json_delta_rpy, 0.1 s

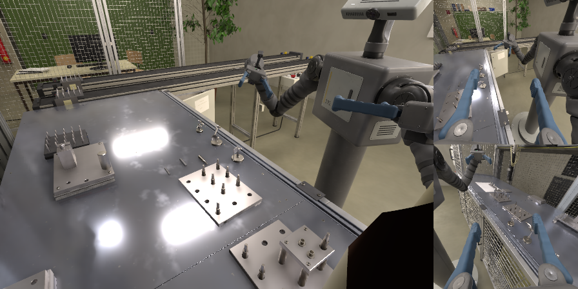R 372 -180 204, 24 94 -23, 93 -15 35, 124. L 276 303 301, 13 -97 -21, -98 -9 -19, 124. Camera 677 728 484, -13 -85 -51, -99 15 0

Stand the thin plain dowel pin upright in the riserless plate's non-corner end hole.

{"right": {"position": {"x": 18.6, "y": 12.7, "z": -6.4}, "rotation": {"roll": -0.8, "pitch": 1.7, "yaw": -2.4}}}
